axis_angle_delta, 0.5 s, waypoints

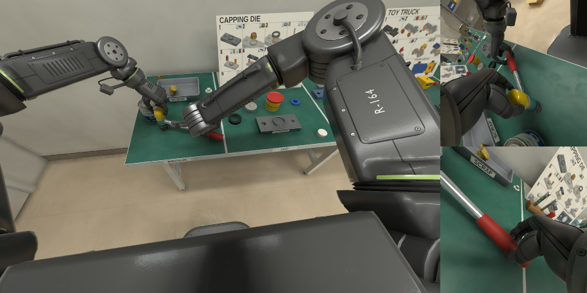R 485 -11 29, 1 0 -100, 94 -35 1, 22, tips 12 21 104, 19 56 105, 5 55 105, -9 36 47, -18 35 42. L 546 158 97, 9 15 -98, 23 96 17, 17, tips 13 -19 104, 13 -59 105, 5 -38 53, -8 -35 47, -18 -35 43. Base. Camera 123 -8 479, 54 -7 -84, -13 -99 0

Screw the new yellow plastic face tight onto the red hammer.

right position: 0.0 0.0 -0.3; rotation: -0.58 0.76 0.29 0.2; gripper: 0.7; thumb: 0.2 1.8 -0.5; index: 0.0 -0.9 -0.3; middle: 0.1 -0.6 -0.2; ring: 0.0 0.0 0.0; little: 0.0 0.0 0.0
left position: 0.0 0.0 0.0; rotation: 0.53 0.25 -0.81 0.7; gripper: 2.0; thumb: 0.0 0.3 0.0; index: -0.1 -0.3 0.0; middle: 0.0 0.0 0.0; ring: 0.0 0.1 0.1; little: 0.0 0.0 0.0
base: 0.0 0.0 0.0
